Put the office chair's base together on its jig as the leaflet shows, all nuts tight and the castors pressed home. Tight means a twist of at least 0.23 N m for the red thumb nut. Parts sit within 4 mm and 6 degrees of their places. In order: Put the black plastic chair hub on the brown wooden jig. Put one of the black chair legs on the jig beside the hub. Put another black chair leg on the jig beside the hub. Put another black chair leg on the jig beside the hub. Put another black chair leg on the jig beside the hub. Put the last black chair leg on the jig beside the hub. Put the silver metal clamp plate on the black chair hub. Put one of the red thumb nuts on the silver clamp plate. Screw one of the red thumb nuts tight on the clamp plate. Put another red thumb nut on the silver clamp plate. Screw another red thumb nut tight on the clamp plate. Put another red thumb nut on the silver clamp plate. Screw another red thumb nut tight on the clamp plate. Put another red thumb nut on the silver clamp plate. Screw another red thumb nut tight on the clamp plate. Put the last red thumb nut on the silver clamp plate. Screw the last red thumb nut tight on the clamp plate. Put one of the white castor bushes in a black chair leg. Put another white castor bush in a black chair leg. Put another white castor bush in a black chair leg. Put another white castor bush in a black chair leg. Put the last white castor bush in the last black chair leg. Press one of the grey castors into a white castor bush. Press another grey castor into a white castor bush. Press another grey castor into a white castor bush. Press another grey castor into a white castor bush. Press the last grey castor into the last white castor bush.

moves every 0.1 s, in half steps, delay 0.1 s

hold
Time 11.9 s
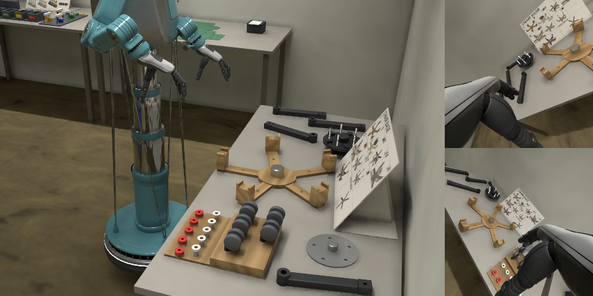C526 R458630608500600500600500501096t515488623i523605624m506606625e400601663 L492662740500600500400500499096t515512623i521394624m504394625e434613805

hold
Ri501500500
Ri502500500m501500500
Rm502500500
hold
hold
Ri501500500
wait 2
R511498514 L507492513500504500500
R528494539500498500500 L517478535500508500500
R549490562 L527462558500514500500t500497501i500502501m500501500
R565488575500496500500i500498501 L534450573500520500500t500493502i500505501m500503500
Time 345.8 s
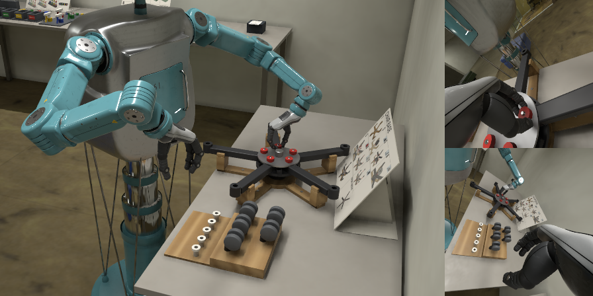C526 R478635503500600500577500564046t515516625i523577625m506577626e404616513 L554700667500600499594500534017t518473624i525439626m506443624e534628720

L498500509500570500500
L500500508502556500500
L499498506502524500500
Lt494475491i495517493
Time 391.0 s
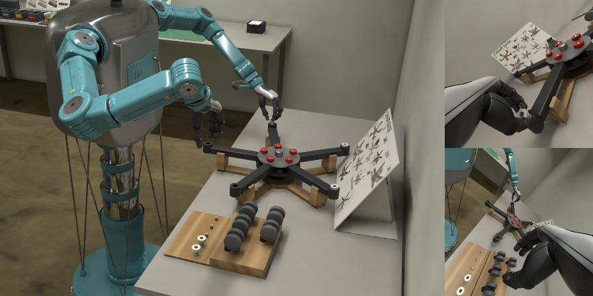C526 R493635545500600500554500584046t515516625i523577625m506577626e420616532 L553696722517597481418524552016t514470625i524441625m507437625e478613778

L505502493510500510500
L507500493515500513500t502490497i499504499m499505498
L505502495515500513500
L505506495514500511500
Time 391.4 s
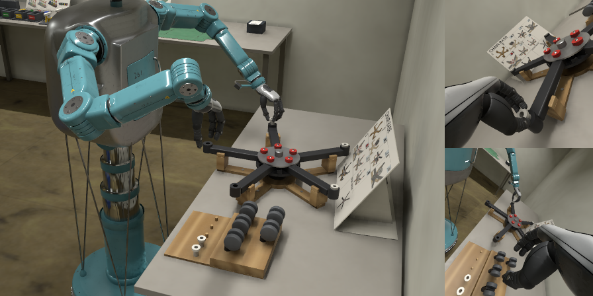C526 R493635545500600500554500584046t515516625i523577625m506577626e420616532 L553697721511599488417516553016t514470625i524441625m507437625e483609775

L506508497512500512500
L506510497512500510500
L505508495510500508500
L502508498507500505500t500493499
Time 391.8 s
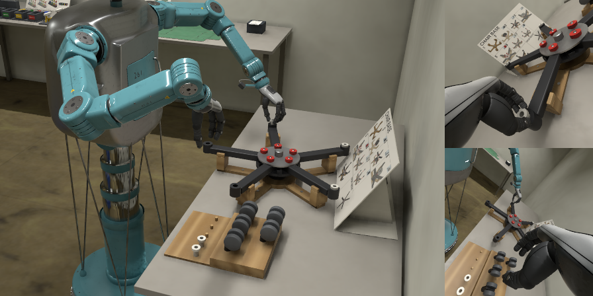C526 R493635545500600500554500584046t515516625i523577625m506577626e420616532 L554698721503600497416504554013t515468624i524441625m506438625e489606770

L500504500502500502500t500495499i500502499m500503499
Lt500497500i500501500m500501500
Lt500499499i500499500m500499500
Lt500500499
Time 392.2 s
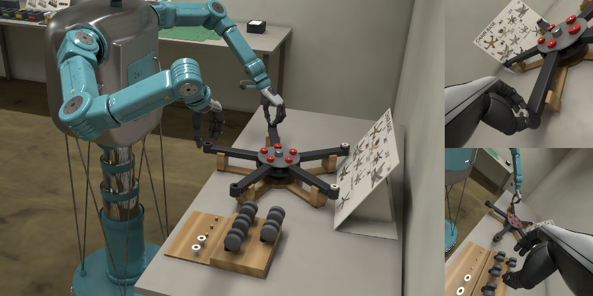C526 R493635545500600500554500584046t515516625i523577625m506577626e420616532 L554699720500600500416500554015t515470624i524441625m506437625e491605769

Lt500502500i500497500m500498500
Lt500503500i500496500m500497500
Lt500506500i500491500m500494500
Lt500508500i500490500m500492500
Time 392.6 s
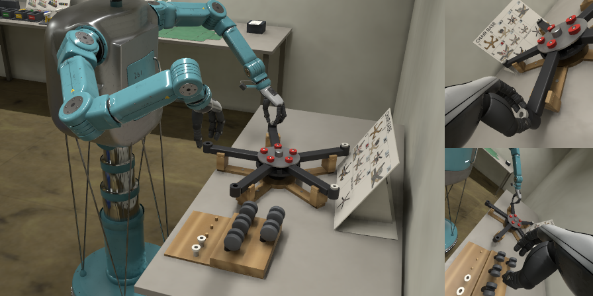C526 R493635545500600500554500584046t515516625i523577625m506577626e420616532 L554699720500600500416500554019t515471624i524439625m506435625e491605769

Lt500505500m500495500
Lt500503500i500496500
hold
hold
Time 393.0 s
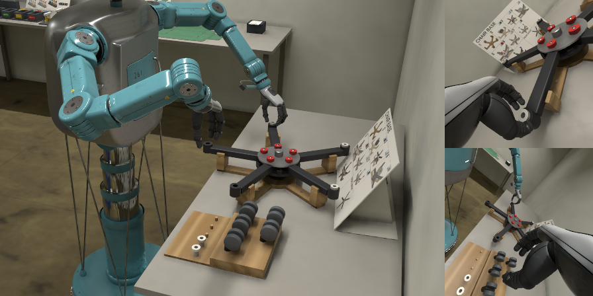C526 R493635545500600500554500584046t515516625i523577625m506577626e420616532 L554699720500600500416500554035t515478624i524428625m506428625e491605769

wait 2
R497524496500506500500 L499472496500504500500e488492512
R493552495500514500500t500502500m500499500 L497442494500512500500e483478519
R491576494500522500500i500499500 L492418491502526500500e478464525
R493592493500526500500t500503500i500497500m500497500 L487404486502540502500
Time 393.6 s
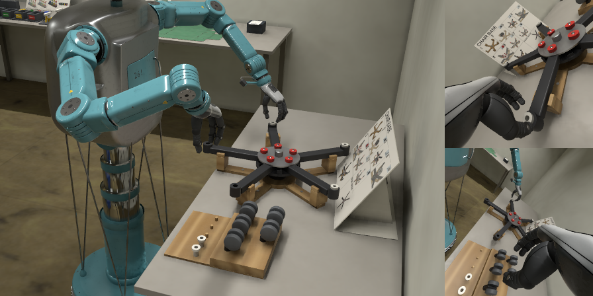C526 R493638545500600500557500582046t515516625i523577625m506577626e416617532 L554696720500600500417501556036t515479624i524428625m506428625e489603771

R491604494500534500500t500505499m500497499 L486392480500554502500
R486612492500540498500t500502500 L486384478498564502500
R484618491500542498500t500503500i500498500m500498500 L484378479498570500500
R486622490500544500500t500506499i500496499m500496499 L482376479500572502500
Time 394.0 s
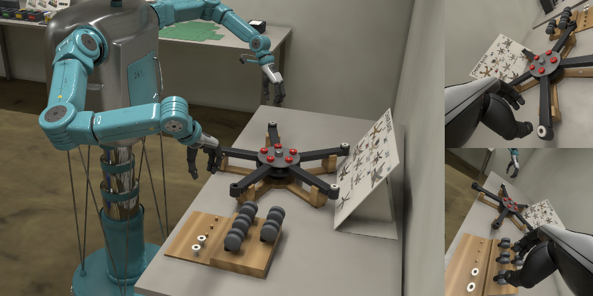C526 R490661543499600500576500565039t515521624i523574625m506574625e404623532 L551672716500600500444500583036t515479624i524428625m506428625e484598775

R488620490500544500500t500501500i500499500m501500500 L483382477500568502500
R488616490500542498500t500498500 L483392475500560502500
R489606494500536498500m500501501 L483406475500548502500
R493594497500528498500 L486418478500534502500
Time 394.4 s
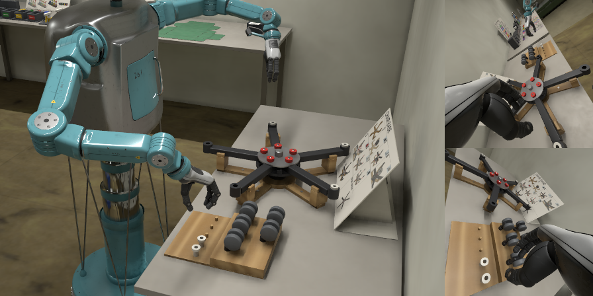C526 R488687541500600500593500538035t515523624i523573625m507573625e396628534 L547647712501600500489500599036t515479624i524428625m506428625e487593773

R495580497500520500500 L491450487500520502500
R495568497498514500500
R498542498498508500500
L500500500
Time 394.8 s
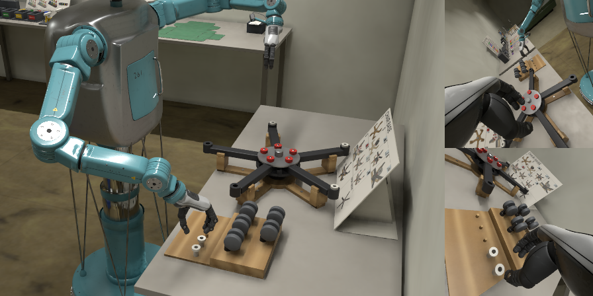C526 R486704540500600500597500522037t515521624i523573625m506573626e395635538 L545636709500600500506500600036t515479624i524428625m506428625e490590770

hold
hold
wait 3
R502500498
hold
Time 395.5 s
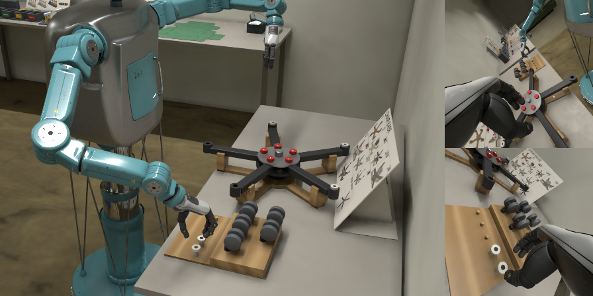C526 R486706540500600500598500521037t515521624i523573625m506573626e395636538 L545636709500600500505500600036t515479624i524428625m506428625e490590770

hold
hold
R498518500
R498536502
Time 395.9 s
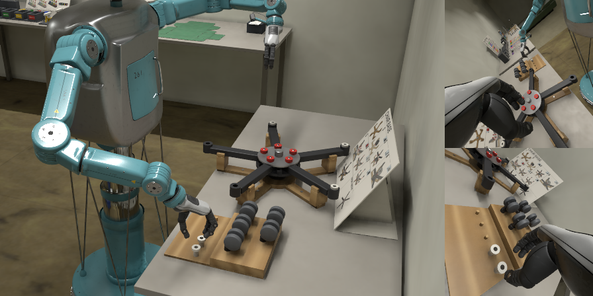C526 R486706540500600500598500521037t515521624i523573625m506573626e395636538 L545636709500600500505500600036t515479624i524428625m506428625e490590770

R498544502
R500540502500502500500
R500534500
R498526500
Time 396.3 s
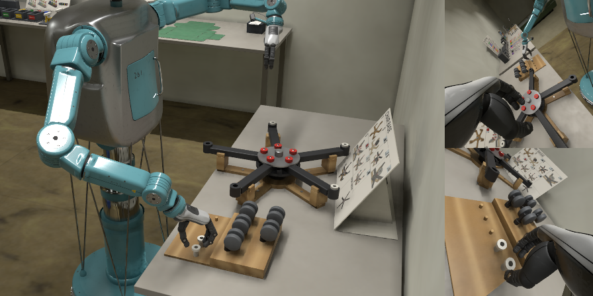C526 R486715540500600500598500521037t515521624i523573625m506573626e397640541 L545636709500600500505500600036t515479624i524428625m506428625e490590770

R498516500
hold
hold
Rt500503500i500497500m500497500
Rt500505500i500495500m500494500
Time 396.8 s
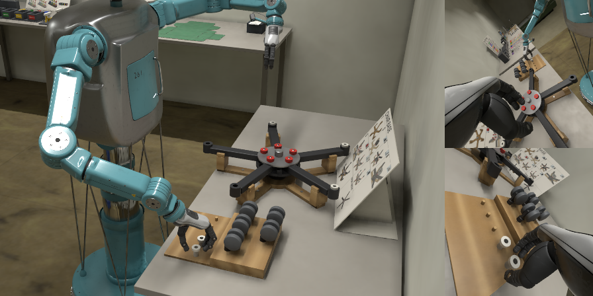C526 R486718540500600500598500520037t515521624i523573625m506573626e398642542 L545636709500600500505500600036t515479624i524428625m506428625e490590770

Ri500495500
Rt500504500i500495500m500494500
Rt500503500i500495500m500494500
Rt500503500i500495500m500494500
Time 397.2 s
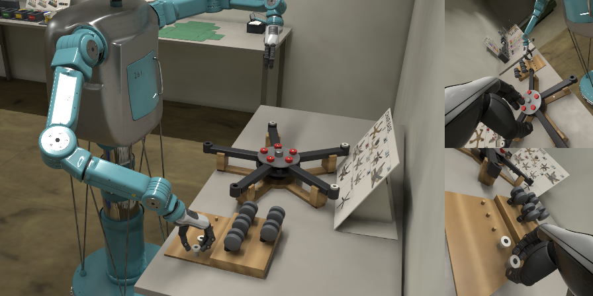C526 R486718540500600500598500520025t516526624i523567626m506565626e398642542 L545636709500600500505500600036t515479624i524428625m506428625e490590770

Rt499504500i500495500m500494500
Ri500495500m500499499
R500500500t500499500m500500499
Rt500504499i500498499m500496498
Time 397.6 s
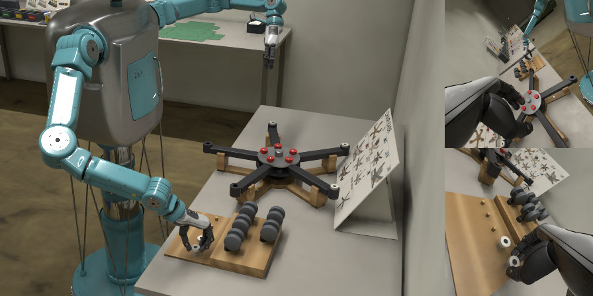C526 R486718540500600500598500520019t515528625i524562626m506562626e398642542 L545636709500600500505500600036t515479624i524428625m506428625e490590770

Rt501508498i500497498m500494498
Rt501508498i500498499m500495499
hold
R500494500t501506499
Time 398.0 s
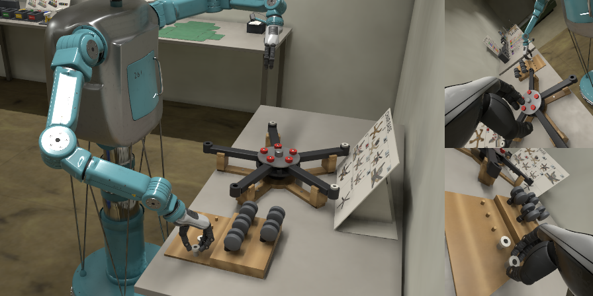C526 R486718540500600500598500520018t515528624i524561625m506561626e398642542 L545636709500600500505500600036t515479624i524428625m506428625e490590770

R501472504i499497499
R500446510
R503432536502500502500
R504430564503500504500
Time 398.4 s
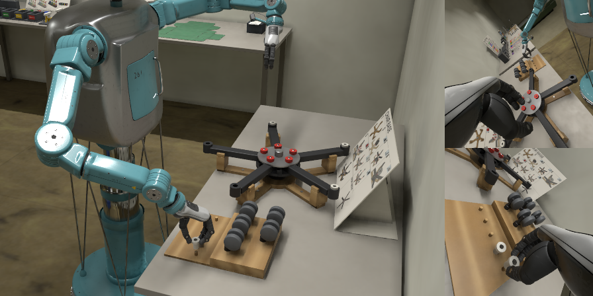C526 R486710542500600500598500520018t516528624i524561625m506561626e396640540 L545636709500600500505500600036t515479624i524428625m506428625e490590770

R506440593503498506500
R505450613505500505500t500508498
R507460623505500505500t500509498m500495498
R508466627505500505500t500510498i499497499
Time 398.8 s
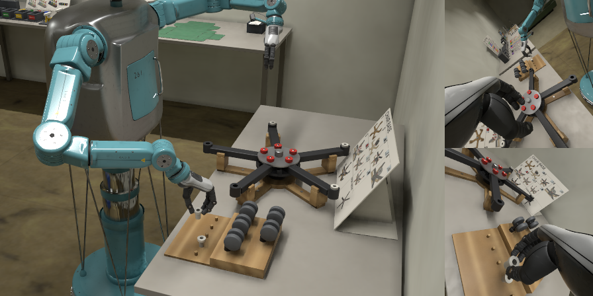C526 R487699559497600502598503521018t516528624i524561625m506561626e395638539 L545636709500600500505500600036t515479624i524428625m506428625e490590770

R510470628505500507500
R510472628507500507500
R510478628507498507500
R508482629505498507500
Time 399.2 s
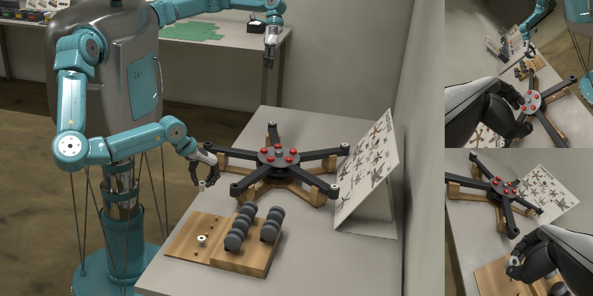C526 R489692590492599506598507521018t516529625i523561625m507561626e404648547 L545636709500600500505500600036t515479624i524428625m506428625e490590770

R507486631505500507500
R507490633505500507500
R505492633505500507500
R503492632505500507500
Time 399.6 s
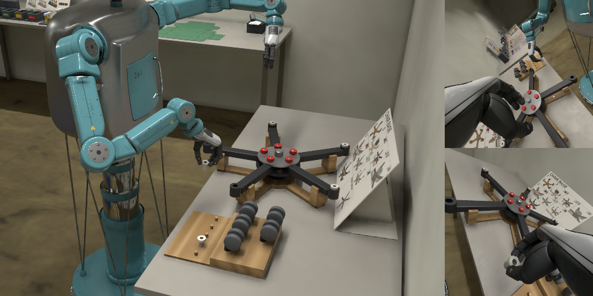C526 R490689618487599510597511521018t516529625i523561625m507561626e417658561 L545636709500600500505500600036t515479624i524428625m506428625e490590770

R505494631505500507500e560520588
R507494631505498505500
R506498627505498505500
R505502623505500505500
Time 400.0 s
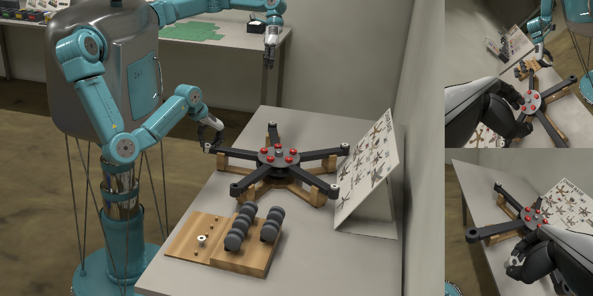C526 R491688642482598513596514522018t516529625i523561625m507561626e429662580 L545636709500600500505500600036t515479624i524428625m506428625e490590770

R503504613505500505500
R503508599e531490565
R502518573502500502500e529486535
R501526549e523488516
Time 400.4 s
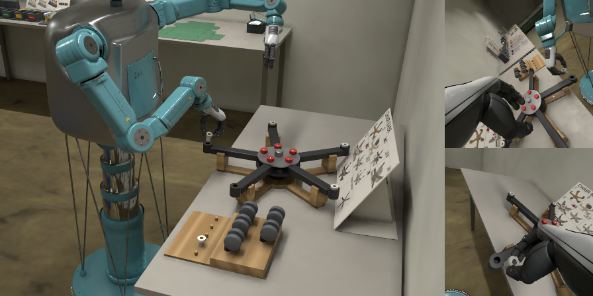C526 R492689669479596516596518523018t516529625i523561625m507561626e437662598 L545636709500600500505500600036t515479624i524428625m506428625e490590770

R501520524e513494504
R500508508t500508498i500497499m500496498
Rt500507498i500498499
Rt500506498
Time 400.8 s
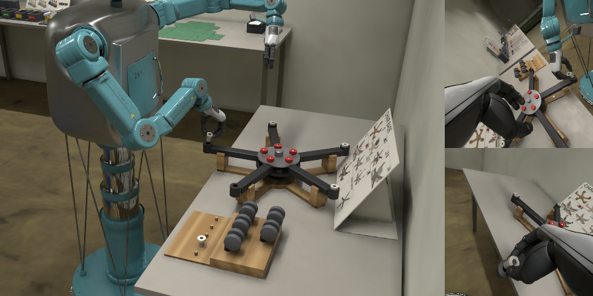C526 R492693673478596516596518523018t516529625i524561625m507561626e440660600 L545636709500600500505500600036t515479624i524428625m506428625e490591770

Ri500498500
Rm499496499
hold
hold
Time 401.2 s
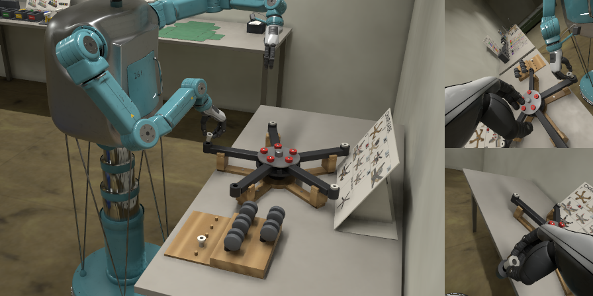C526 R492693673478596516596518523018t516529624i524562626m506561626e440661600 L545636709500600500505500600036t515479624i524428625m506428625e490591770

R496508499499500496500
R493512497499502494500
R493510497
R496506499500500498500
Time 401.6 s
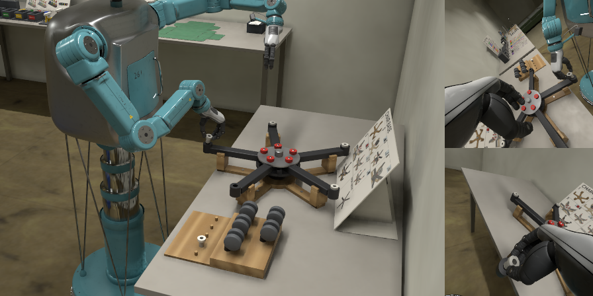C526 R491694673481597516596515522018t516529624i524562626m506561626e439661600 L545636709500600500505500600036t515479624i524428625m506428625e490591770

hold
R500502498
R500502498
R500504498
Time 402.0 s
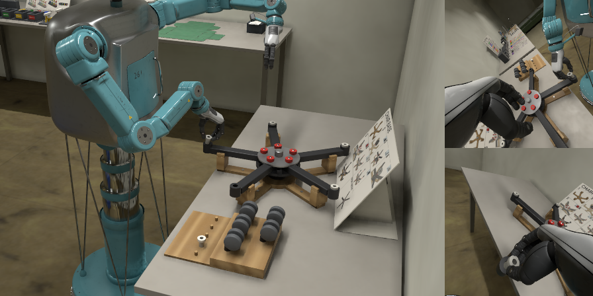C526 R491695672481597516596515522016t516530624i524561625m506560626e438662599 L545636709500600500505500600036t515479624i524428625m506428625e490591770

Ri499497499m500497499
R500504500
hold
Rt500504499
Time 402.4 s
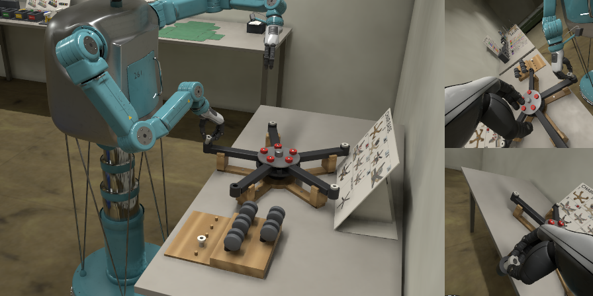C526 R491695672482597516596515522013t516531623i524560625m506558625e438662599 L545636709500600500505500600036t515479624i524428625m506428625e490591770

Rt500506499i500497499m500497499
Rt500507499i499496499
Rt500508499
R500496498t500509498
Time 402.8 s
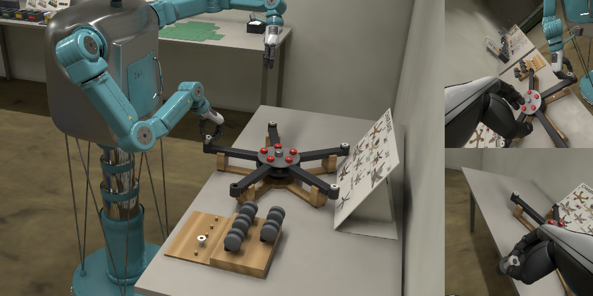C526 R491695672481597516596515522015t516530624i524561625m506559625e438662599 L545636709500600500505500600036t515479624i524428625m506428625e490591770

R500492498
R500490500503500493500
R498492500504500487500
R496496501502500489500
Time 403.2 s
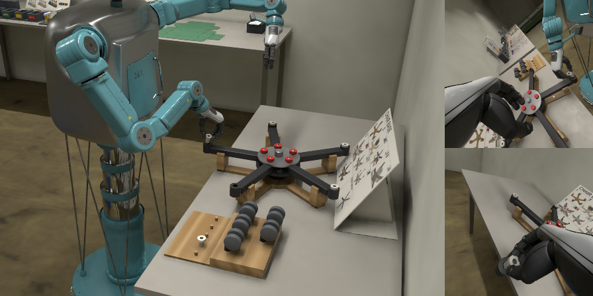C526 R491694672484597517597512522016t516530624i524562626m506560626e438662598 L545636709500600500505500600036t515479624i524428625m506428625e490591770

hold
hold
hold
hold
R500504502498500502500
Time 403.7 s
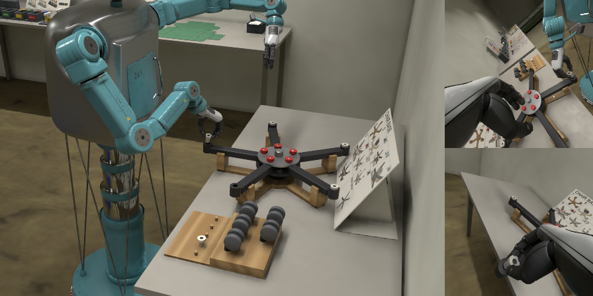C526 R491694672488598517597508522016t516530624i524562626m506560626e436663597 L545636709500600500505500600036t515479624i524428625m506428625e490591770

R500506502
R502506502
R500504500
R500504500
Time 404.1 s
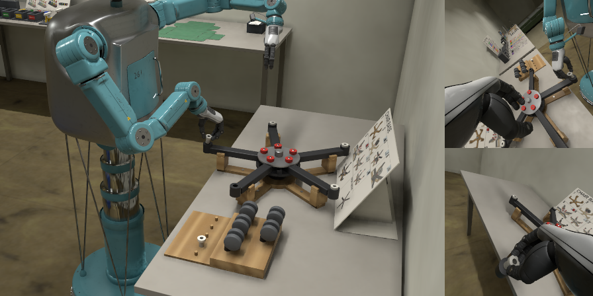C526 R491695673487598517597510522016t516530624i524562626m506560626e436663598 L545636709500600500505500600036t515479624i524428625m506428625e490591770

R500504500
R502506500
R502504498
R500504498
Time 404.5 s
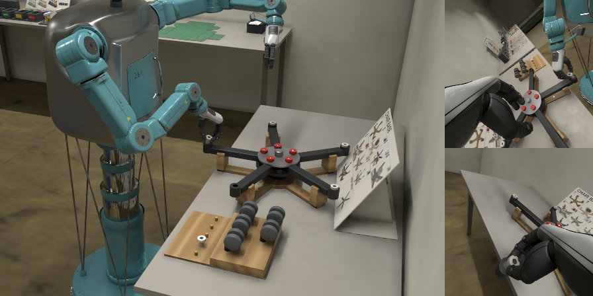C526 R491696673487598517597510522016t516530624i524562626m506560626e436663598 L545636709500600500505500600036t515479624i524428625m506428625e490591770

R500504500
hold
hold
hold
R499500504495500495500
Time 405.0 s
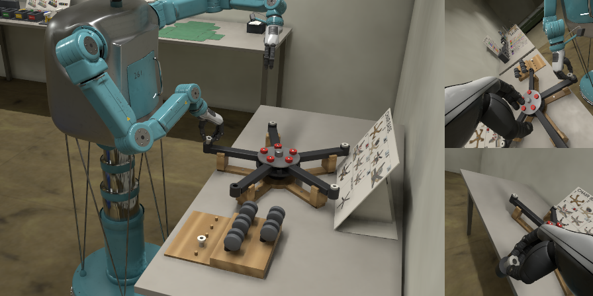C526 R491696672487598517597510522016t516530624i524562626m506560626e436663598 L545636709500600500505500600036t515479624i524428625m506428625e490591770

R495500507490500490500
R493502505488500488500
R493504503488500490500i500495499m500495498
R494504503490500490500e507496503
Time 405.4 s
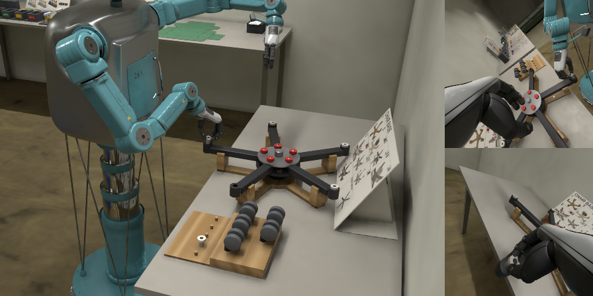C526 R491696673492599511597505522011t516533624i523560625m506558625e436663599 L545636709500600500505500600036t515479624i524428625m506428625e490591770

R495506505490500490500i499495499
R495510505490500490500e512492500
R497512505492500491500e514492497
R498510500495500495500e513492495
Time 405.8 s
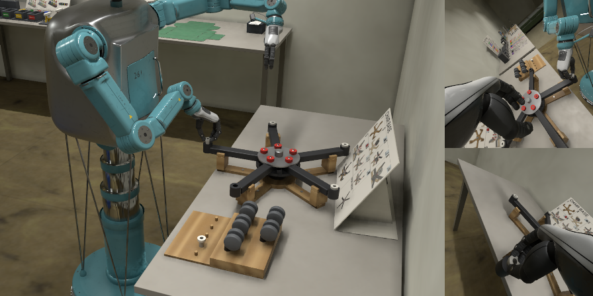C526 R490698674500600503598500521012t516532624i524560626m506558625e437662600 L545636709500600500505500600036t515479624i524428625m506428625e490591770

R498508500t500506499i499496499m500497499e511494496
R500504500t500503499i500499499m500499499
Rt500501500i500500499m500500499
Rt500500499i500501500m500501500
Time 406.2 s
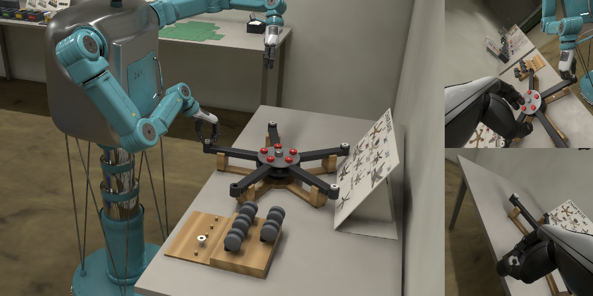C526 R490700674502600501598498521015t516530624i524561626m506559625e440661599 L545636709500600500505500600036t515479624i524428625m506428625e490591770

Rt500500499i499501500m500501500
Rt500499500i499501500m500502500
Rt500495500i499506500m500507500
Rt500490500i499511499m501514499
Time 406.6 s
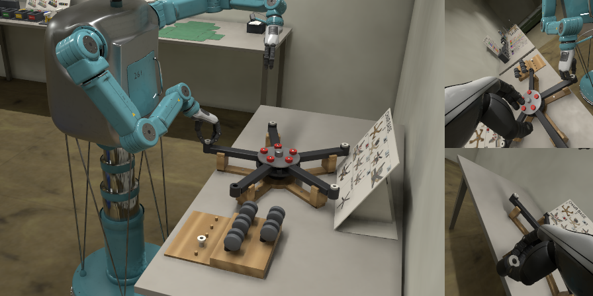C526 R490700674502600501598498522019t516528624i524564626m505561625e440661599 L545636709500600500505500600036t515479624i524428625m506428625e490591770

Rt500492500i500509499m501511500
Rt499497500i500504499m501505500
hold
Ri500499500
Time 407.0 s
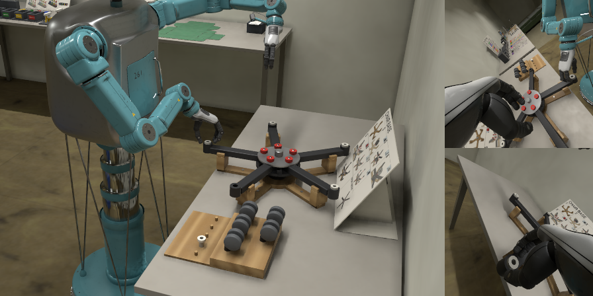C526 R490699674502600501598498522037t515521624i523573625m507573625e440661599 L545636709500600500505500600036t515479624i524428625m506428625e490591770

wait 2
R501476494
R501454482
R500460447
R501482412e491494420
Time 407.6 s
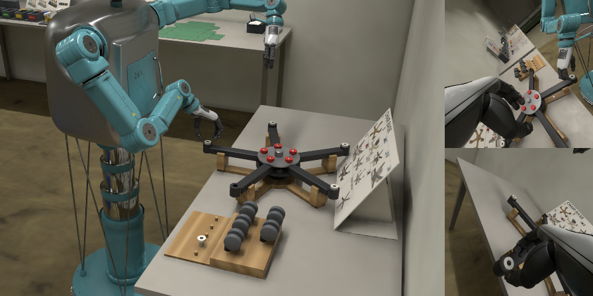C526 R490695672502600501598498522037t515521624i523572625m507572625e440660598 L545636709500600500505500600036t515479624i524428625m506428625e490591770

R502496385e480488396
R502498373e470482388
R501500369e460476386
R503504367498500502500e454468389
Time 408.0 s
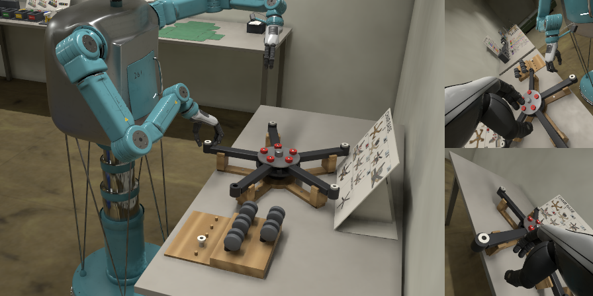C526 R490692650502600501598498522037t515521624i523572625m507572625e436658578 L545636709500600500505500600036t515479624i524428625m506428625e490591770

R503508367e449460396
R503510369e445454405
R502512371e440450412
R499514370e440444420
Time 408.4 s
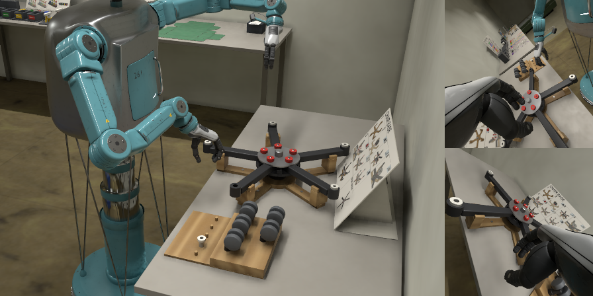C526 R490693626501600501598498522037t515521624i523572625m507572625e425650555 L545636709500600500505500600036t515479624i524428625m506428625e490591770

R497514368e439438428
R497510366498502502500
R497512368
R498514372
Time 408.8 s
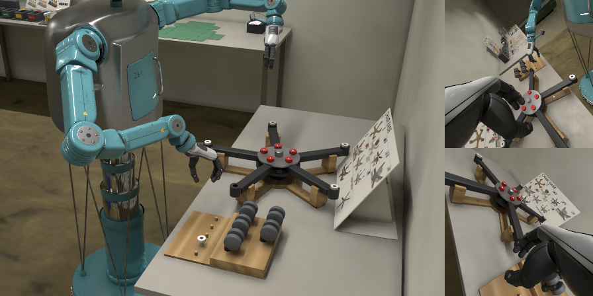C526 R490696595501600500598499521037t515521624i523572625m507572625e412637540 L545636709500600500505500600036t515479624i524428625m506428625e490591770

R498516374
R499516378
R497516391
R498518405
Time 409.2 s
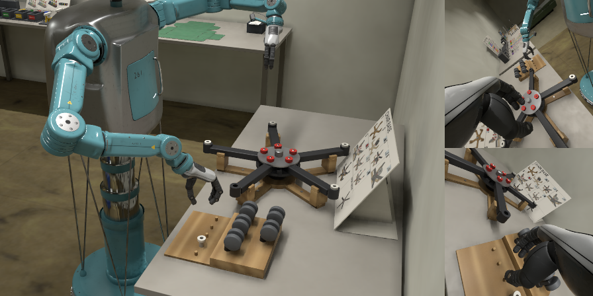C526 R489699568500600500598500521037t515521624i523572625m507572625e404626533 L545636709500600500505500600036t515479624i524428625m506428625e490591770

R498528427
R502534447
R501526473
hold
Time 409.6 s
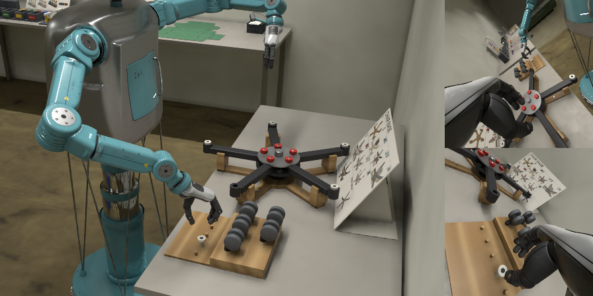C526 R489705552500600500598500521037t515521624i523572625m507572625e403624532 L545636709500600500505500600036t515479624i524428625m506428625e490591770

hold
hold
hold
hold
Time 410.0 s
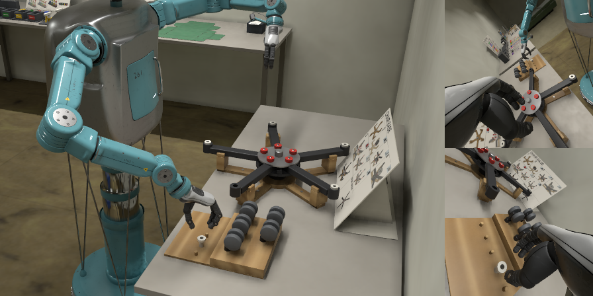C526 R489706550500600500598500521037t515521624i523572625m507572625e404624532 L545636709500600500505500600036t515479624i524428625m506428625e490591770

R498502502
hold
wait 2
R502518500
R502536502
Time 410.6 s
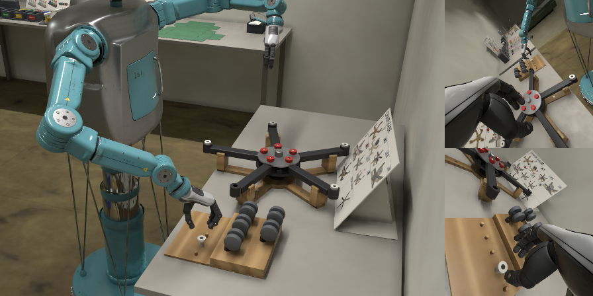C526 R489706551500600500598500521037t515521624i523572625m507572625e403624532 L545636709500600500505500600036t515479624i524428625m506428625e490591770

R500546502
R500544500
R500538500
R500528498
